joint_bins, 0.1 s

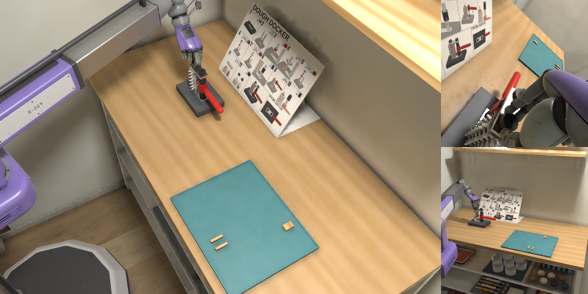R joints -6 93 312 -35 -105 106, 823 -30 162, 0 0 -100, -26 -96 0, 17, tips 14 31 122, 23 63 123, 6 63 123, -8 28 65, -17 31 57. Torso joints 708. Base. Camera 27 -942 1172, 45 44 -78, 70 -71 0

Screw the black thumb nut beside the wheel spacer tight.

129 128 130 130 125 133 6 128 128 128 128 128 128 128 128 128 128 128 128 128 128 128 128 128 128 128
